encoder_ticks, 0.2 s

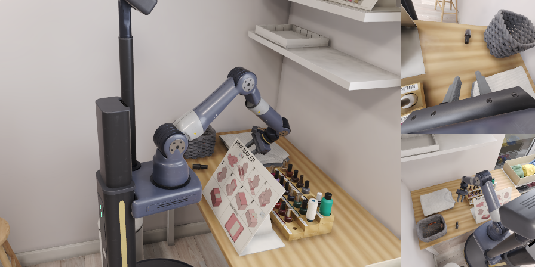R joints 0 60 71 32 80 -12, 503 119 128, -42 51 -75, 15 85 50, 36. Torso joints 534. Base. Camera -482 -1271 1034, 42 80 -44, 89 -45 4
2043,2730,2852,2409,2958,1907,36,534,0,0,2048

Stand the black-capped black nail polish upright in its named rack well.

2008,2757,2874,2428,2959,1993,36,534,0,0,2048
